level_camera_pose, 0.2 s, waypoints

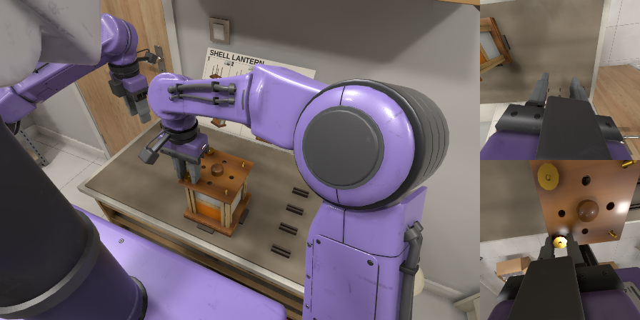R -108 440 383, 0 100 0, 93 0 -38, 28. L -273 408 578, 0 100 0, -77 0 64, 44. Base. Camera 626, 2 71 70, 100 -3 0
R473610346500600500593500462028 L432602394500600500423500564044 B500500500

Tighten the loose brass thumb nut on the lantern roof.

R473610346500600500593500463037 L432602395
